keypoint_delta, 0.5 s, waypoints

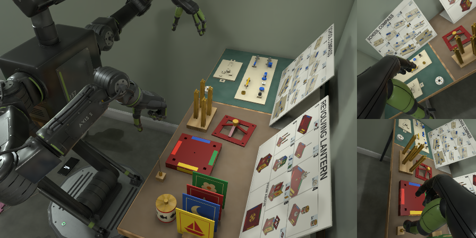R -97 570 652, 0 100 0, 75 0 66, 37, tips 16 10 124, 15 81 125, 6 44 75, -10 40 66, -22 39 60. L 24 482 1100, 0 100 0, -92 0 38, 96, tips 15 12 123, 21 -106 124, 4 -106 125, -13 -107 122, -28 -104 102. Base. Camera 1540, -2 65 76, 100 2 0

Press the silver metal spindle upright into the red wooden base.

R518530449523501496480500502t500509500i500491500m500500500r500500500l501500499 L500500500 B500500500
